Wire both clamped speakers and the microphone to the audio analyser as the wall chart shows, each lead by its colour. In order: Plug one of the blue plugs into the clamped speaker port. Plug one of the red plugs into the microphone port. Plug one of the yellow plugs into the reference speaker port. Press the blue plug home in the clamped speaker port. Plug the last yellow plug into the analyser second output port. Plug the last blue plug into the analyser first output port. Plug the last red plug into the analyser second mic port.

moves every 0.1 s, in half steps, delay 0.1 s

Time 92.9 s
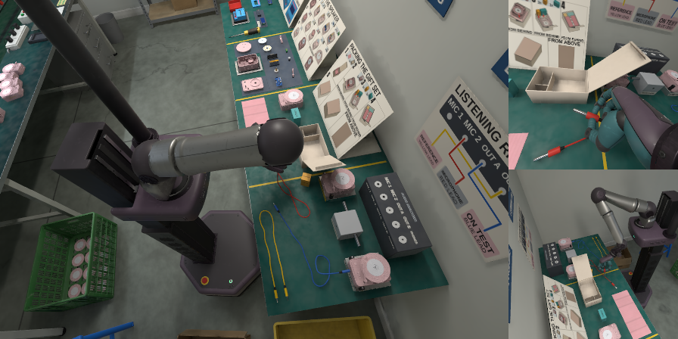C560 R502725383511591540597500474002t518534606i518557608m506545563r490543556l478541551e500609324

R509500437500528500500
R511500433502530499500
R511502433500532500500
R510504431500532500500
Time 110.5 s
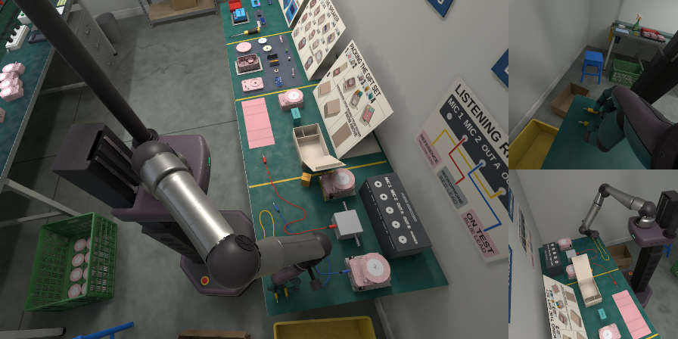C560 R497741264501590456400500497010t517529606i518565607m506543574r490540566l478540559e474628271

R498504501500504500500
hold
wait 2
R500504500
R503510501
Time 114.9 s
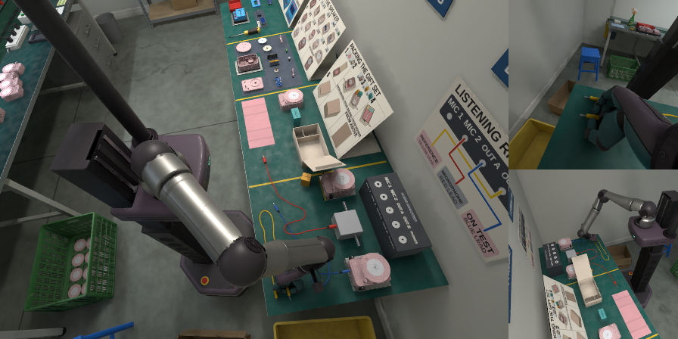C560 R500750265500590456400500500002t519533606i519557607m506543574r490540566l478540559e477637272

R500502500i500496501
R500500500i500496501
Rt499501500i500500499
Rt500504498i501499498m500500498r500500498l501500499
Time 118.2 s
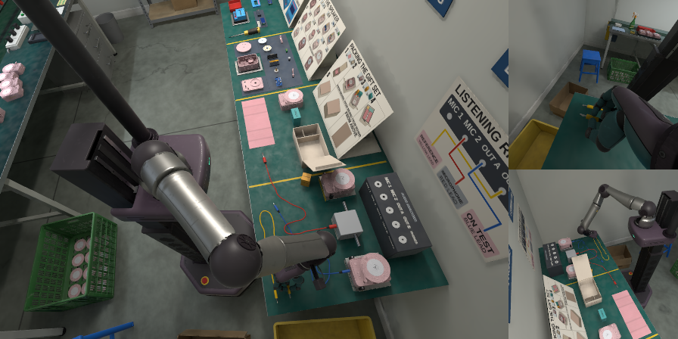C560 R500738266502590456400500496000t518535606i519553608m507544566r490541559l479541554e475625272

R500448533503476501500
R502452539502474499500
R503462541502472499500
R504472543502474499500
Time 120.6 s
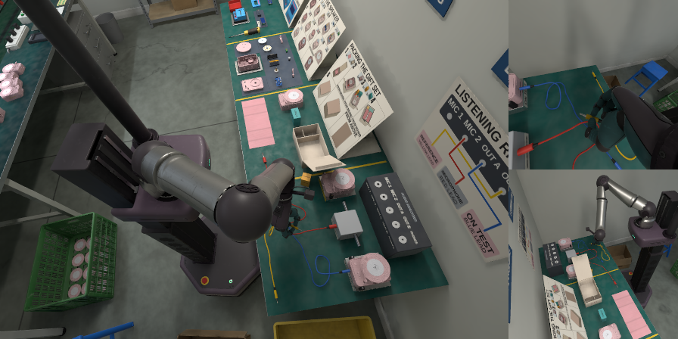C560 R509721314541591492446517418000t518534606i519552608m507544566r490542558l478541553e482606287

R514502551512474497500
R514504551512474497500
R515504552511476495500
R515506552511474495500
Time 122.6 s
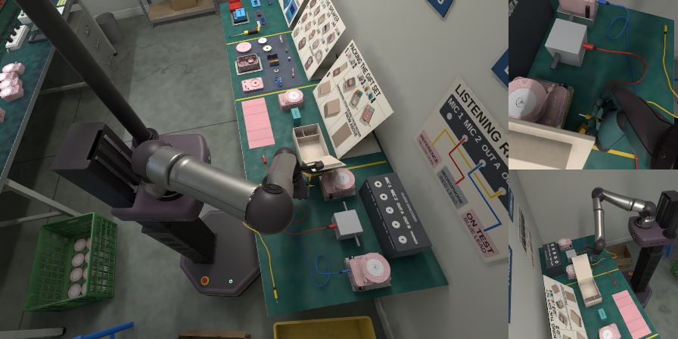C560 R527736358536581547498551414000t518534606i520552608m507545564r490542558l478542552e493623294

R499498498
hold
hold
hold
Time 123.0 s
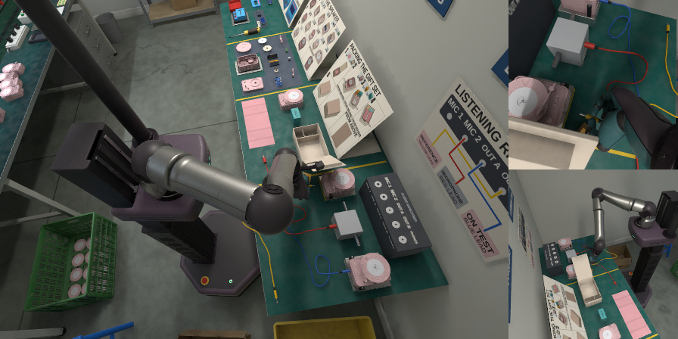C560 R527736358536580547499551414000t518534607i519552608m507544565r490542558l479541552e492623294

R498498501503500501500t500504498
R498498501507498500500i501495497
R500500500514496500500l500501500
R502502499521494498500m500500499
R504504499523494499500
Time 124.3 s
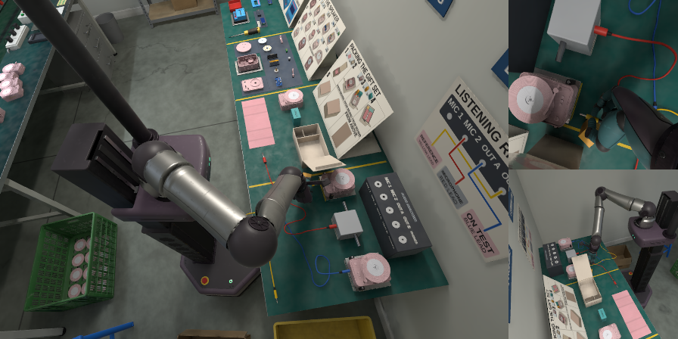C560 R530736359532561573504576435000t518534606i519552608m507544564r490542558l478542552e483628279

R512504504524500504500
R514502503521500503500
R511500502516500502500
hold
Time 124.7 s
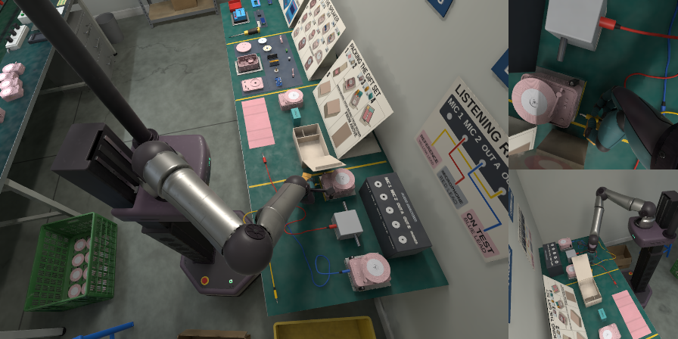C560 R533737360531549581503585447000t518534606i519552608m507544564r490542558l478542552e480630276

hold
hold
hold
hold
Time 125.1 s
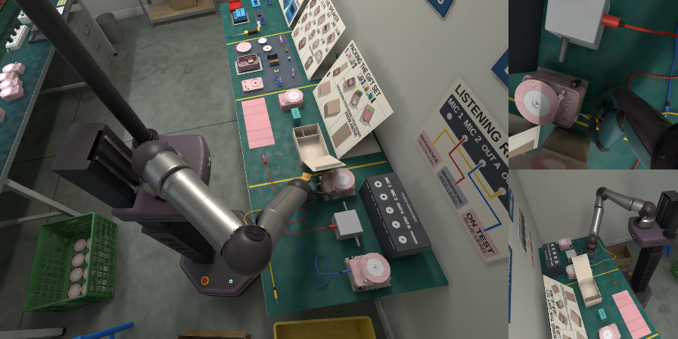C560 R533736360531547582502586449000t518534606i519552608m507544564r490542558l478542552e480630276

R503502501502500496500t500505498i501494497r500501499l500500499
R506504501502500492500m500501499
R506504501r500501499
R506502501i501494496r500500499
hold
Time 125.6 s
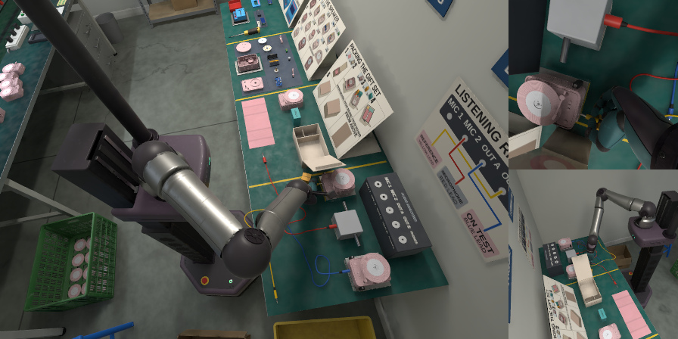C560 R534737360532546583505586450000t518534607i519552608m507545563r490543557l478542551e480632275

R506498501
R506498501
R506498501
R503498501502500499500
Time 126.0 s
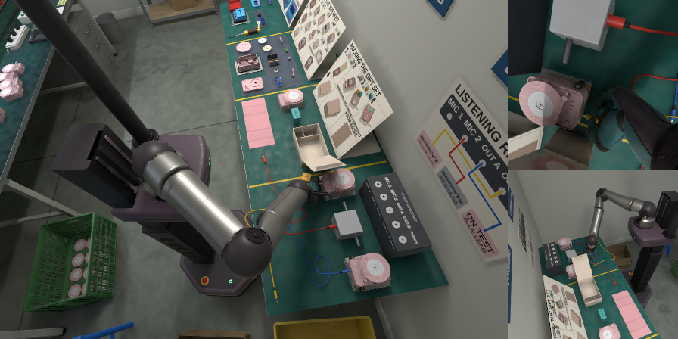C560 R535737361533546583506586450000t518534607i519552608m507545563r490543556l478542551e480632276

hold
R500498500
hold
hold
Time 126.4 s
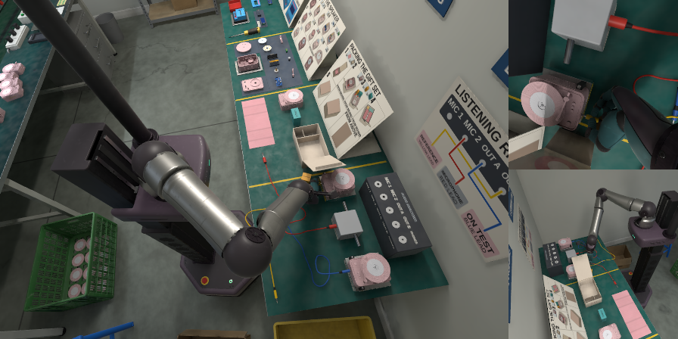C560 R536737361533545583506587451000t518534607i519552608m507545563r490543556l478542551e480632276

R502498503t501507497i502493496
R505498504t501509496i502492494
R507496503t501510495i502490493
R508496502t502512494i501489492
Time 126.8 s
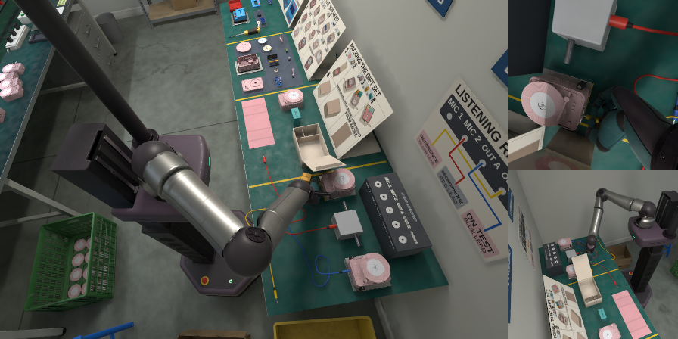C560 R536737361533545583506587451000t517535607i520552608m507545563r490543556l478542551e481632276

R508498502t502513493i502488491
R508500502t502514492i503487490
R507500503
R508500502
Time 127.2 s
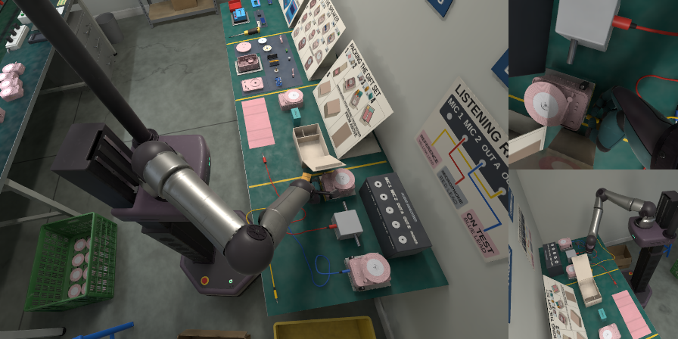C560 R537737361533545583506587451000t517535607i520552608m507545563r490543556l478542551e481632277

hold
hold
hold
hold
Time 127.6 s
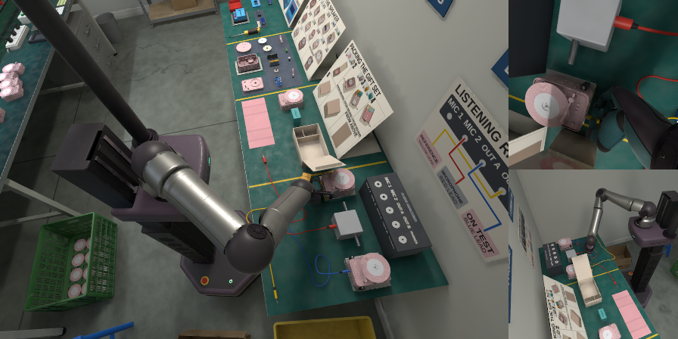C560 R538737361533545583506587451000t517535606i519552608m507545563r490543556l478542551e482632277

hold
Rt504519489i504483487
Rt504520488i504482486
R507500503
R509500503
hold
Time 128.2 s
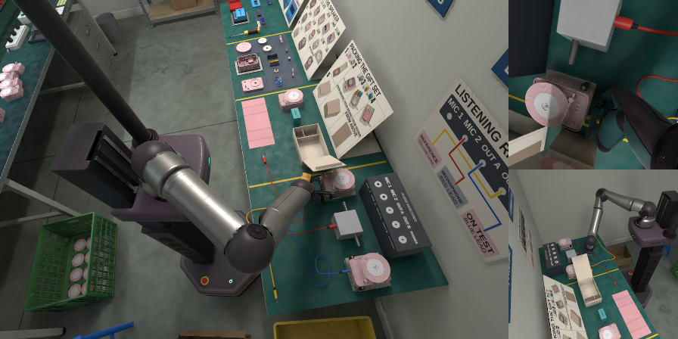C560 R538737361533545583506587451000t517535607i519552608m507545563r490543556l478542551e482632277

hold
R507498503
hold
hold
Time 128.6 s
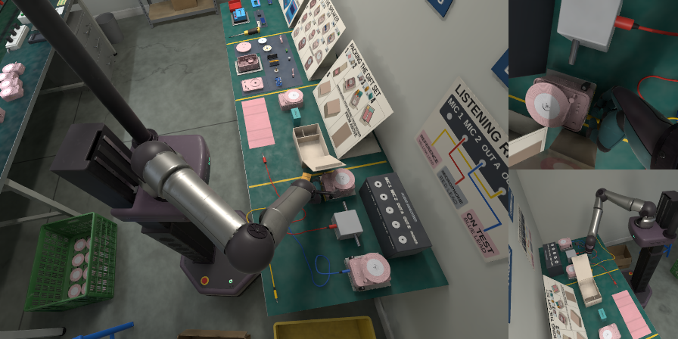C560 R538737361533545583506587451000t517535607i519552608m507545563r490543556l478542551e482632278

R507500503t505521487i505481485
R507500503
R509500503t505522486
R509500503
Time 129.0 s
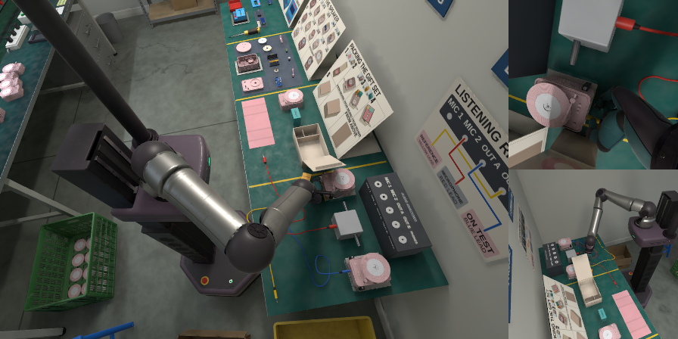C560 R539737361533545583506587451000t517535607i519552608m507545563r490543556l478542551e482632278

R509500503
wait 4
R508498504
R509498503
hold
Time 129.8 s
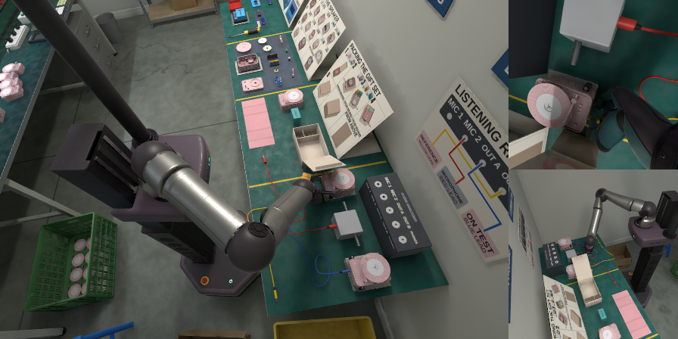C560 R539737361533545583506587451000t517535607i519552608m507545563r490543556l478542551e482632278

hold
R507498503
R504500502
R501500502
R498498501
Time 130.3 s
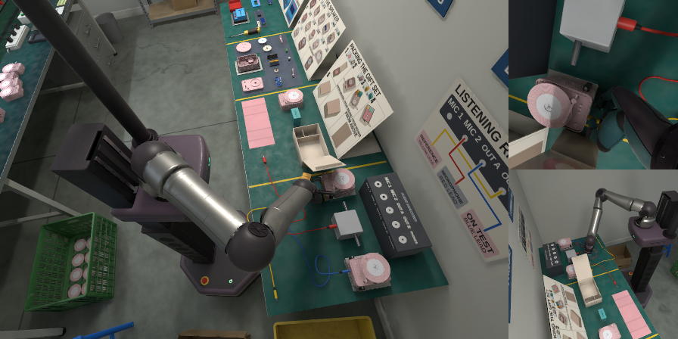C560 R539737361533545583506587451000t517535607i519552608m507545563r490543556l478542551e482631278

R497498499
R494498499
hold
hold
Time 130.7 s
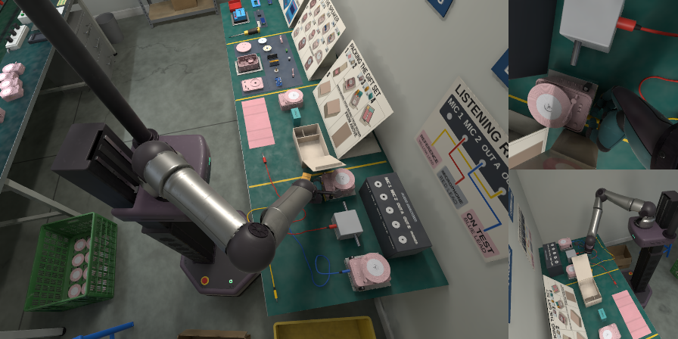C560 R539737361533545583506587451000t517535607i519552608m507545563r490543556l478542551e482631278

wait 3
R497500499t503512493i502490493
R498498501t499500500i500499500
Rt500498500i500502500
Rt500495501i499504500
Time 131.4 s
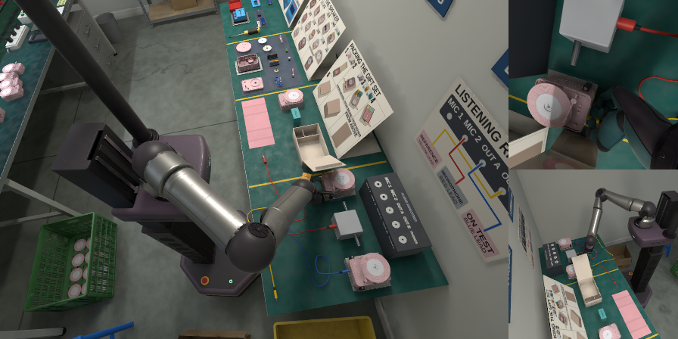C560 R539737361533545583506587451000t517535607i519552608m507545563r490543556l478542551e482631278

Rt500490501i498513499m500499503r500499502l500499501
Rt500494500i498511499m500499507r500500504l500499503
Rt500500499i499506500m500498507r500499503
R499498498i500501500m500500506r500498506l501499505
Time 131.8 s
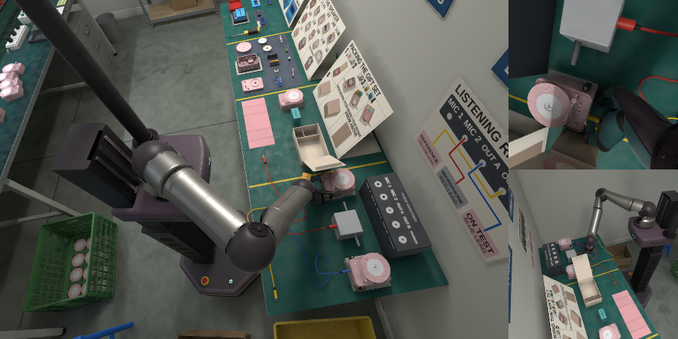C560 R539737361533545583506587451013t517526608i518563608m507544566r490542558l478541552e482631278

R497494492m500500504
R495488484m500500503r500499505l500500503
R488478474r500500502l500500502
R481468467r500500502
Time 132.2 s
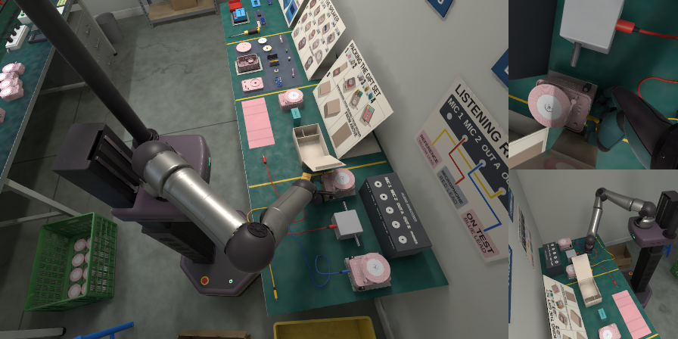C560 R539736360533545583506587451010t517529607i518564608m507543573r490540564l478540557e481630277

R472458461l501499502
R461452459497500499500
R462450453490500499500
R469450449479502497500e465434490
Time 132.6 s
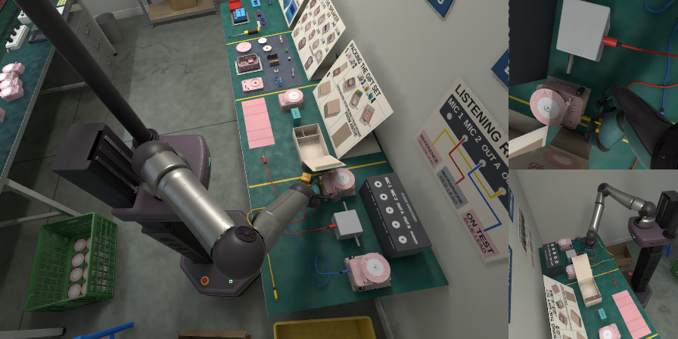C560 R535730354533545583506587450010t517529607i518564608m507543574r490540566l479539560e476623273

R477454443473502496500
R481456438469502496500
R485456433469502496500
R487458429468502495500
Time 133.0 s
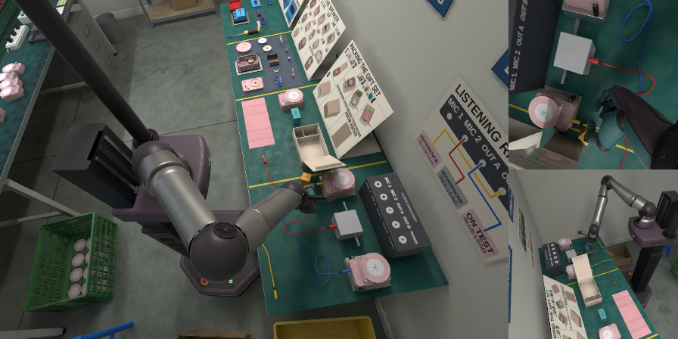C560 R530721342535558574507577437010t517529607i518564608m507543574r490540566l479539560e469607273

R489464426468502495500e473440510
R489468426468502495500
R496474424468504495500
R498482425466504496500
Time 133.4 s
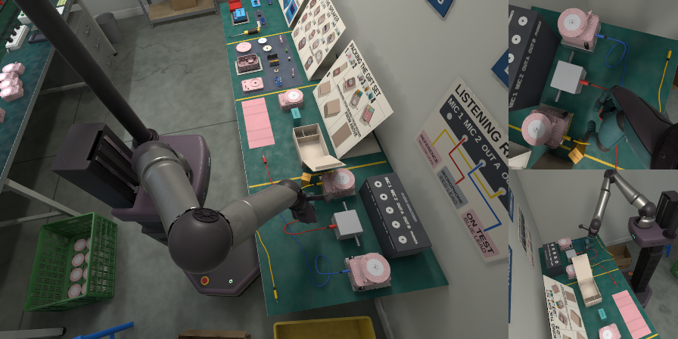C560 R528716331537569563508565424010t517529607i518564608m507543574r490540566l479539560e465599274

R506488425467504498500e493476512
R508494425467504498500
R513496425469504496500
R516498422469504496500
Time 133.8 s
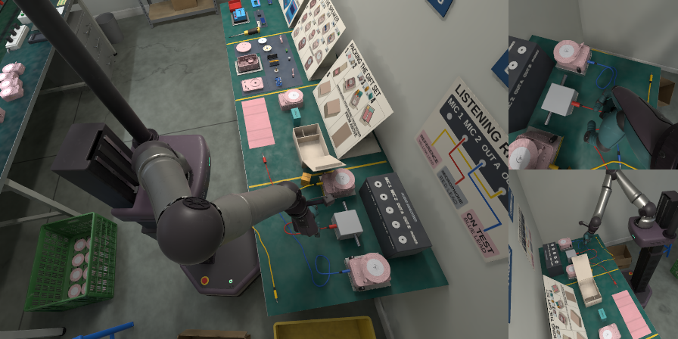C560 R529714317540579547507549413010t517529607i518564608m507543574r490540566l479539560e463594277

R522500424469502496500
R526502423470502498500
R530504425470504498500
R533506426470504498500e525518505
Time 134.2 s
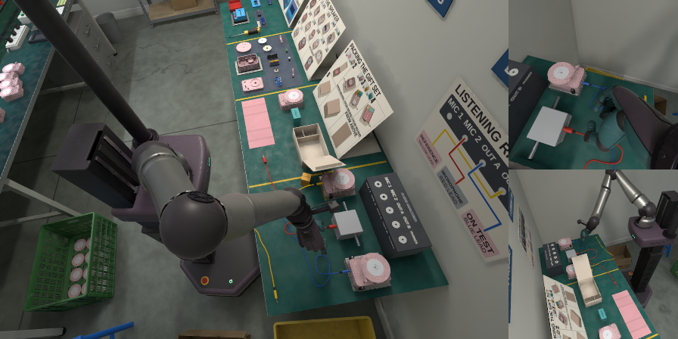C560 R533714302542585532506532405010t517529607i518564608m507543574r490540566l479539560e465593279

R535508429469504496500
R536512431469504496500
R533522438472504497500
R533530445477502498500
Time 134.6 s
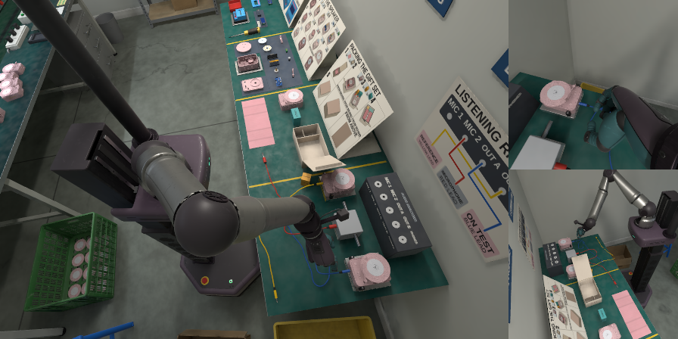C560 R539716289543589515505514401010t517529607i518564608m507543574r490540566l479539560e470596280

R526540456483502499500
R522544469487500499500
R516540480
R511530488494500499500
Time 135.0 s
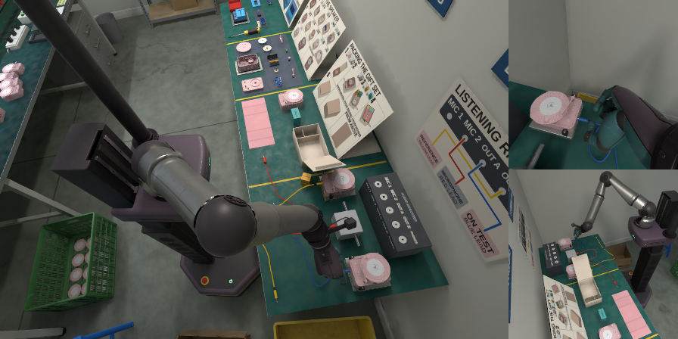C560 R544722280544590504504503400010t517529607i518564608m507543574r490540566l479539560e476604280

R506516494
R502508499
hold
hold
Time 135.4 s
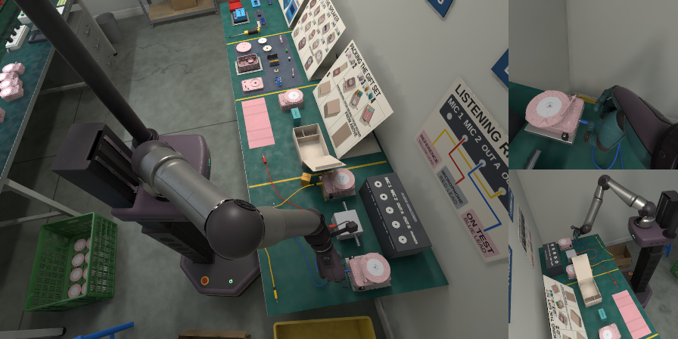C560 R546727278544590502504500400010t517529607i518564608m507543574r490540566l479539560e478608281

hold
R498502501
R500506500
R502512499
R503516501e505522497
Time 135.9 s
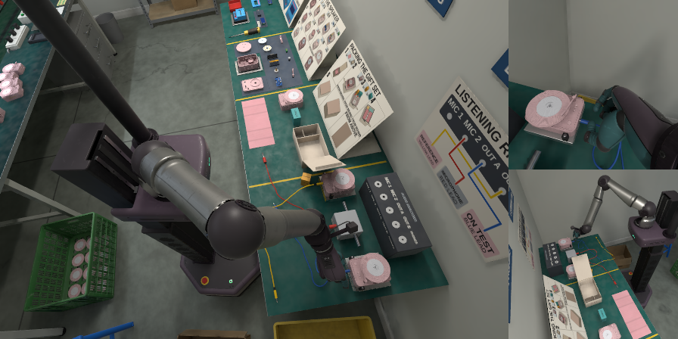C560 R547727278544590502504500400010t517529607i518564608m507543574r490540566l479539560e478609281

R503520501
R502520499500498500500
R503520498
R502522499
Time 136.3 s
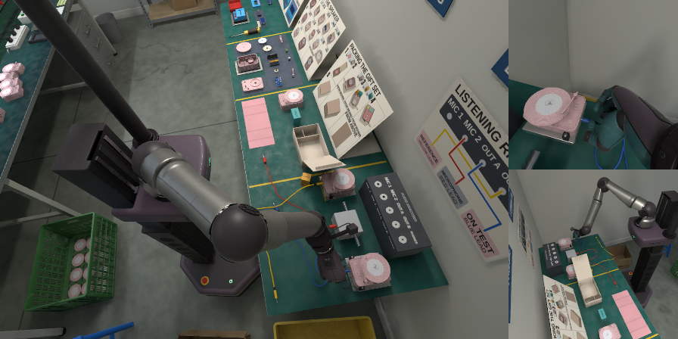C560 R547731278544590502504500400010t517529607i518564608m507543574r490540566l479539560e479612280

R503522501
R503520501
R500518500
R500514500499498498500
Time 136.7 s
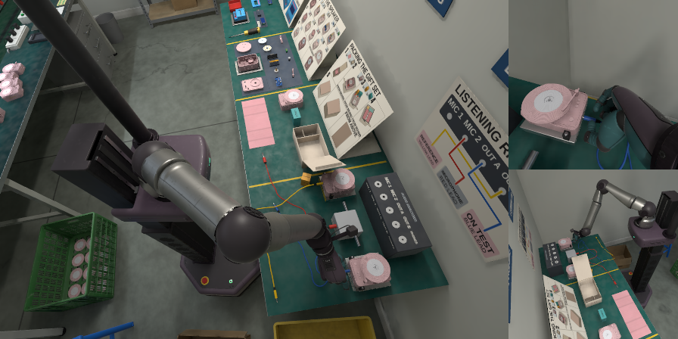C560 R548735278544590502504500400010t517529607i518564608m507543574r490540566l479539560e480616280

hold
hold
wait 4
R498498504t500505500i500495500
hold
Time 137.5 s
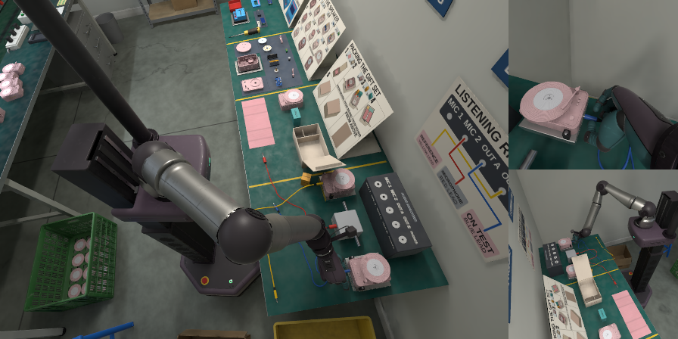C560 R548736278544590502505500400010t517529607i518564608m507543574r490540566l479539560e481617280

Ri501495500
Ri501495500
Rt501501500i501495500
Rt500502500i500495500
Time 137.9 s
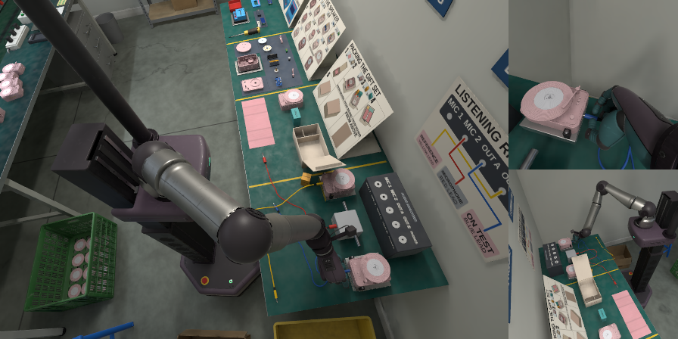C560 R548736278544590502505500400002t517534607i519558608m507543574r490540566l479539560e481617280

Rt500503500i500495500
Rt500503500i500500499
Rt501503497i501496497r500500499l500500499
Rt502511493i503488492m500500498r500500497l500500498
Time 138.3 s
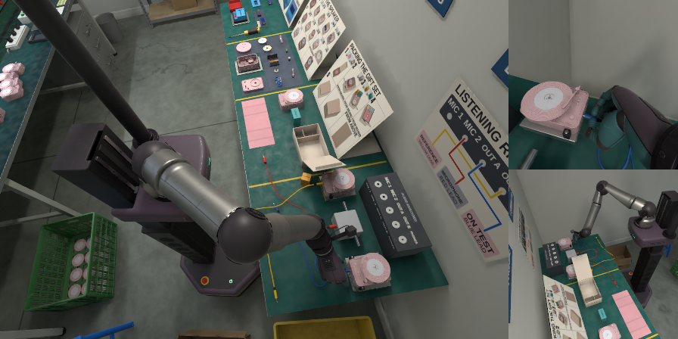C560 R548736278544590502505500400000t517536607i519555609m507543574r490540566l479539560e481617280

R497500499t502518488i504481487m500500497l500500497
Rt503520486i505481485m500500497r500500497l501500497
Rt503522485i505480485m500500497r500500497
Rm500500497r500500497l501501498
